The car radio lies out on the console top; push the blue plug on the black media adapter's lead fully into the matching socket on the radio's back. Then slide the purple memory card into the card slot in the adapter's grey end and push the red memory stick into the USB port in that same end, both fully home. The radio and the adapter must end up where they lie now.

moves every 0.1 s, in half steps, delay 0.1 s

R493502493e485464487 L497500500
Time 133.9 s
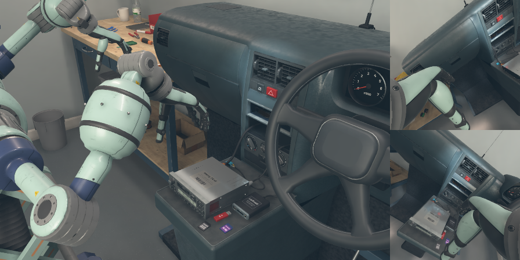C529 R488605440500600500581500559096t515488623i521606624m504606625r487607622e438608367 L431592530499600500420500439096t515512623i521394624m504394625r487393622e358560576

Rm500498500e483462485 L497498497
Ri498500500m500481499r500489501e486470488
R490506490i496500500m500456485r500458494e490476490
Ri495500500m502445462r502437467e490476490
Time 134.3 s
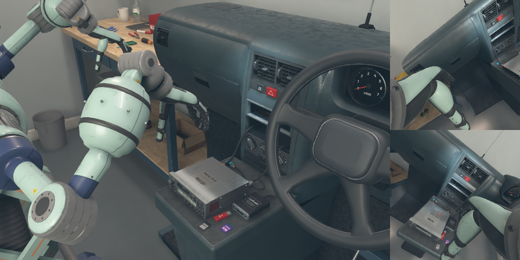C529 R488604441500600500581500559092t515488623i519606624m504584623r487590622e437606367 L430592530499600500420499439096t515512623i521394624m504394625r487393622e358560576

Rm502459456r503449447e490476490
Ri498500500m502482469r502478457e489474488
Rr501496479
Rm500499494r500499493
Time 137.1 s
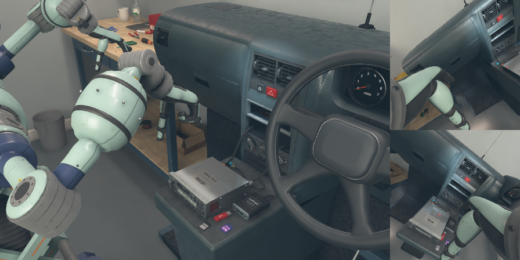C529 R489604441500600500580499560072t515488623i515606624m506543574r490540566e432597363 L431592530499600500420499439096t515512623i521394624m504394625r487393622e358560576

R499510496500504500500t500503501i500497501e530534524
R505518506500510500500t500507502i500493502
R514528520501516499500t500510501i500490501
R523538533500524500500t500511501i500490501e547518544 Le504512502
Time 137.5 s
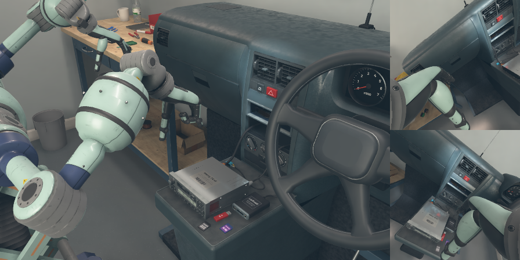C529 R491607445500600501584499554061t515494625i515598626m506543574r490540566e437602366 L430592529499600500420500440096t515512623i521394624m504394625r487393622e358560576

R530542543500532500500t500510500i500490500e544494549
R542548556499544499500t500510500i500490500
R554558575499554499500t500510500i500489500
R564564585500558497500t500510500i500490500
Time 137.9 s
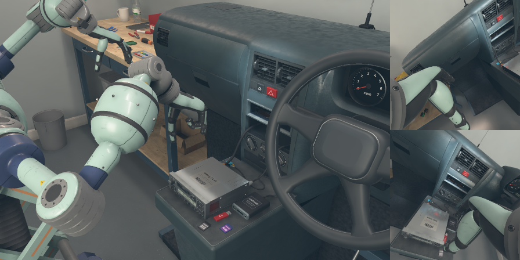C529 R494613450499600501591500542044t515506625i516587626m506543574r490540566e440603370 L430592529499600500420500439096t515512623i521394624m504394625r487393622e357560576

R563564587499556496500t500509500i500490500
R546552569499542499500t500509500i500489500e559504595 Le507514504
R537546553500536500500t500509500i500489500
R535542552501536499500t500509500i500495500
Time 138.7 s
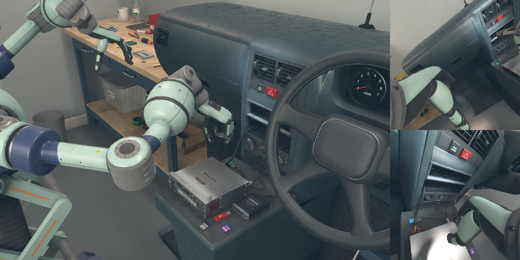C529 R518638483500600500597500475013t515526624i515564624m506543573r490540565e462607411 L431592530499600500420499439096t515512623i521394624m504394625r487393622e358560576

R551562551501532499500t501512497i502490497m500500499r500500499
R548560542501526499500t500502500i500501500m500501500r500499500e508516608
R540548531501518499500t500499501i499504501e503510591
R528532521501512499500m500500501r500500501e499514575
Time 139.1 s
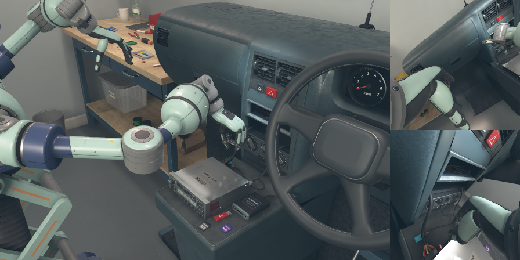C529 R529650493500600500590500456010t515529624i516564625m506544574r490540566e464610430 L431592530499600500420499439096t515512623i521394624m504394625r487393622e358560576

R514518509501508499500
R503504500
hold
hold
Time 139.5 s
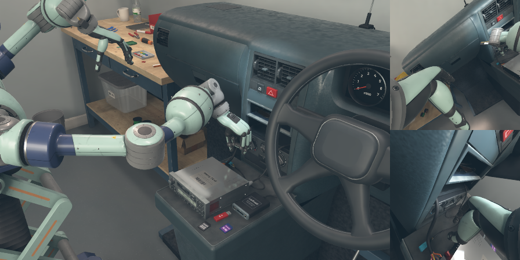C529 R531653495501600501588500452014t515526625i515567626m506543574r490540566e464611433 L430592530499600500420499440096t515512623i521394624m504394625r487393622e358560576

hold
hold
hold
hold
R494498497
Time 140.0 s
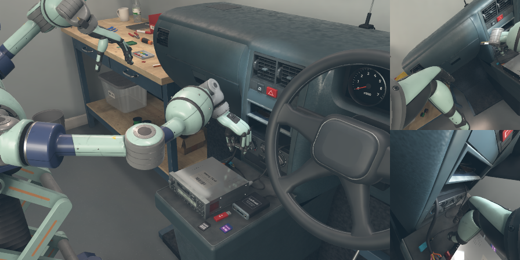C529 R531653495501600501588500453014t515526625i515567626m506543574r490540566e464611433 L431592530499600500420499439096t515512623i521394624m504394625r487393622e358560576

R494496497
hold
hold
R496500498500498500500
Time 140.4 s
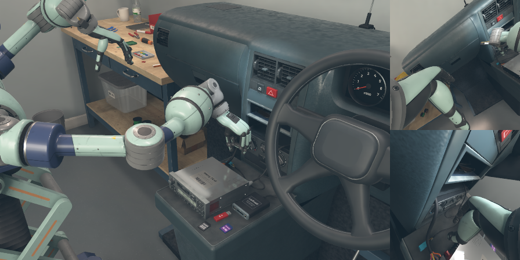C529 R531653494501600501588500453014t515526625i515567626m506543574r490540566e464611433 L431592530499600500420499439096t515512623i521394624m504394625r487393622e358560576

R491500503497490500500
R486502508493480501500
R483502514490474501500
R481504515490470501500
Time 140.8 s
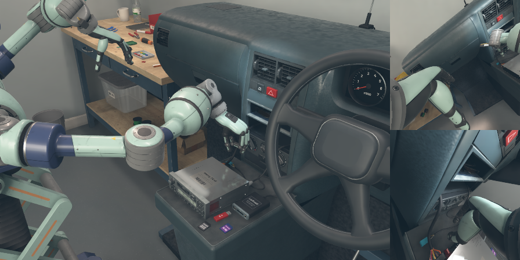C529 R529653496500600496593498465014t515526625i515567626m506543574r490540566e464611432 L431592530499600500420499440096t515512623i521394624m504394625r487393622e358560576

R480504516490468501500
R480504516490468501500
R480504519489466502500
R478504518489466502500
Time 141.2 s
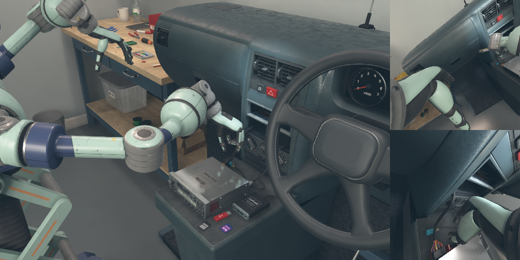C529 R525655500501599488599497489014t515526625i515567626m506543574r490540566e464612431 L431592530499600500420499440096t515512623i521394624m504394625r487393622e358560576

R480504519491468503500
R480504516490468501500
R484508515490468501500e499502520
R488512514492468500500e499500517
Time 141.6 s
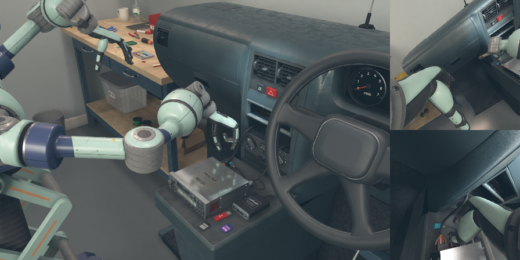C529 R522656504504598481599498512014t515526625i515567626m506543574r490540566e464612430 L431592530499600500420499439096t515512623i521394624m504394625r487393622e358560576

R495516513492468497500
R497518511492466497500
R498522510492466497500
R498520510492468497500
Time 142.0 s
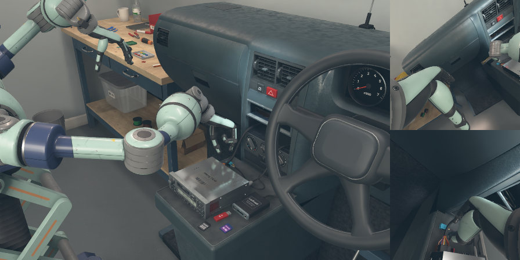C529 R522661507512596475592499540014t515526625i515567626m506543574r490540566e464613429 L431592530499600500420499440096t515512623i521394624m504394625r487393622e358560576

R498520510493468496500
R498522510493470496500
R503530503494478497500
R506534497496488498500
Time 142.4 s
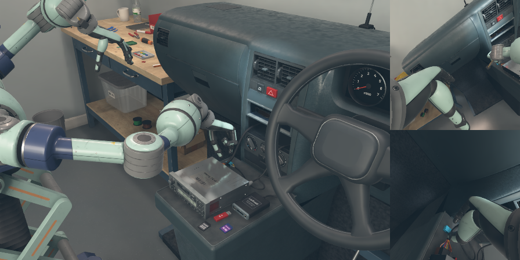C529 R523666509520594473581499558014t515526625i515567626m506543574r490540566e463615428 L430592530499600500420499439096t515512623i521394624m504394625r487393622e358560576

R506532495499494499500
R502526493
R500516492
hold
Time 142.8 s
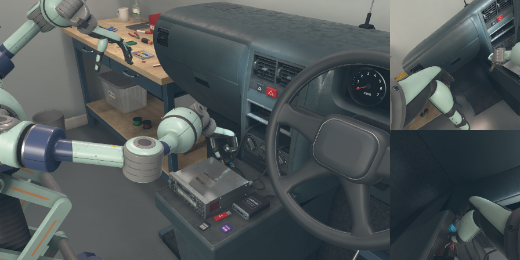C529 R524671508522594473579499561014t515526625i515567626m506543574r490540566e463617427 L430592530499600500420499439096t515512623i521394624m504394625r487393622e358560576

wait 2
R499506496
R499510496
R499512496
R499512496
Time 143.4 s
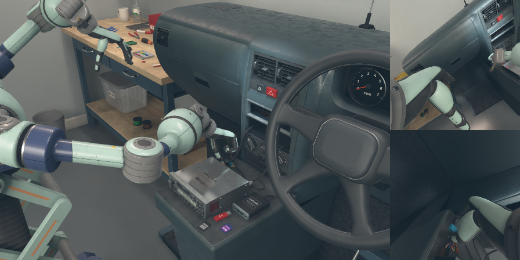C529 R524672508522594473579498561014t515526625i515567626m506543574r490540566e463618428 L430592530499600500420499439096t515512623i521394624m504394625r487393622e358560576

R497498497500500500500 L499500499
R499498496
R499500496501502501500r501500500
R499500496
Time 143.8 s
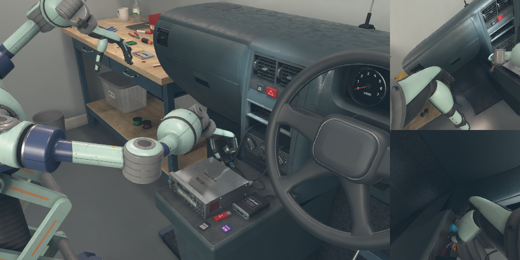C529 R524672509523594473579498561014t515526625i515567626m506543574r490540566e463618427 L431592530499600500420499440096t515512623i521394624m504394625r487393622e358560576

hold
hold
Rt500503500i500498500r499500500
Rt500506500i500494500
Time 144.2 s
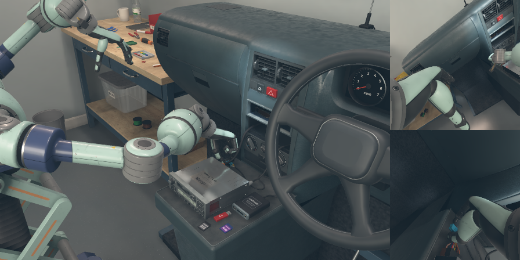C529 R524672508522594473580498561013t515527625i515567626m506543574r491540566e463618427 L430592530499600500420499440096t515512623i521394624m504394625r487393622e358560576

Rt500506500
Rt500506500i500494500
Rt500505500i501494500
Rt500505500i501494500
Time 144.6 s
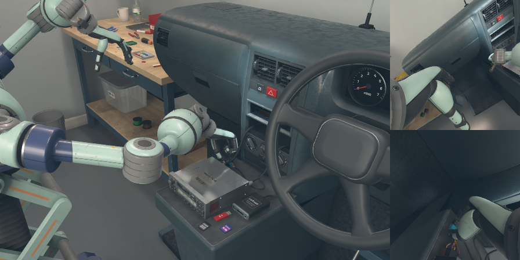C529 R524672508522594473580498561003t515533625i515560626m506543574r490540566e463618427 L430592530499600500420499439096t515512623i521394624m504394625r487393622e358560576

Rt500504499i501495499
Rt500510497i501490497m500500498r500501498
R499500496t501511497i502489497m500500497r500500497
Rm500500497
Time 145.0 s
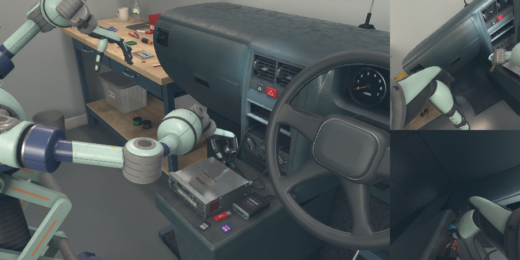C529 R524672508522594473580498561002t515534625i516559626m506543572r490541564e463618427 L430592530499600500420499439096t515512623i521394624m504394625r487393622e358560576

Rm500500497r500500497
Rm500500497r500500497
hold
Ri501489496m500500497r500501497
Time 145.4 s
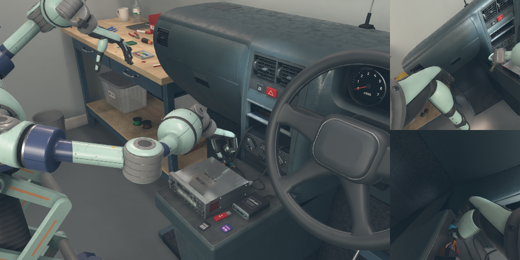C529 R524672508522594473580498561002t515535625i517559627m506544569r490541561e463618427 L430592530499600500420499439096t515512623i521394624m504394625r487393622e358560576

R491500503
R487500510m500500497r500501497
R484500512
R483498514501500501500
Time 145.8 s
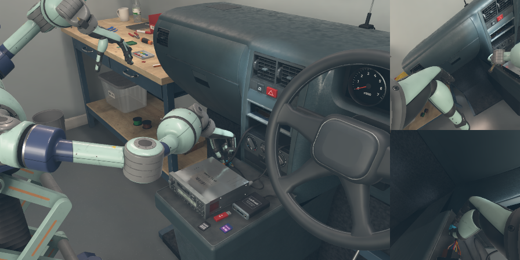C529 R522672510522594473580499560002t515534625i516558626m506544566r490542558e463618429 L430592530499600500420499440096t515512623i521394624m504394625r487393622e358560576

R484496515m500501499r500501499
R487498512
R490498507
hold
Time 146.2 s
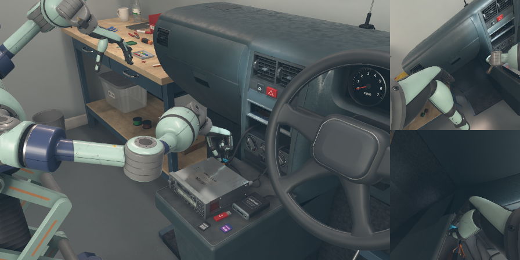C529 R520672513521594473580499560002t515534625i516558626m506545565r490543557e463618430 L430592530499600500420499439096t515512623i521394624m504394625r487393622e358560576

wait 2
Rt501506498i501494498
Rt500501500i500499500
Rt500499500i500501500
hold
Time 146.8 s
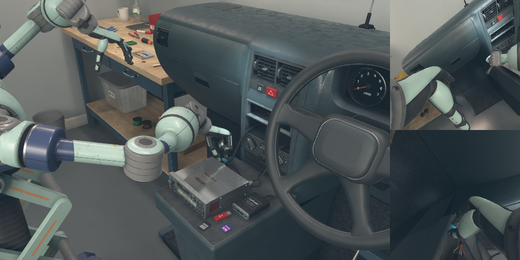C529 R520672513521594474580499560004t515533625i516559626m506545565r490543557e463618430 L430592530499600500420499440096t515512623i521394624m504394625r487393622e358560576

Rt500499500i500501500
Ri500501500
Rt500495500i499505500
Rt500494499i499507499m500499503r500498504
Rm500499505r500498506
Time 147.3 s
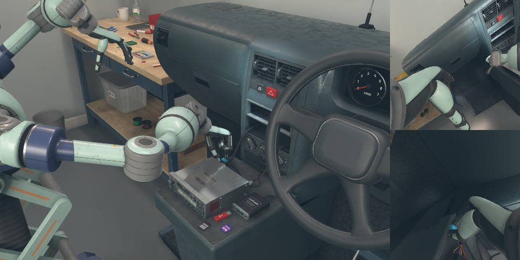C529 R520672513521594474580499560009t515530625i516563626m506545565r490543557e463618430 L430592530499600500420499440096t515512623i521394624m504394625r487393622e358560576

Rt501498499i500503499m500501504r500498506
Rm500501504r500499505
Rm500500502
Rm500500502
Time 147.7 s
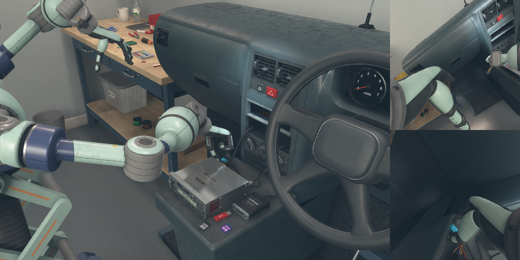C529 R520672513521594474580499560014t515527624i515567625m506544571r490540565e463618430 L430592530499600500420499440096t515512623i521394624m504394625r487393622e358560576

Rm500500502
hold
Rm500500502
hold
Rm500499501
hold
R500498494501500501500
R503496489505498506500
R506496483508498509500
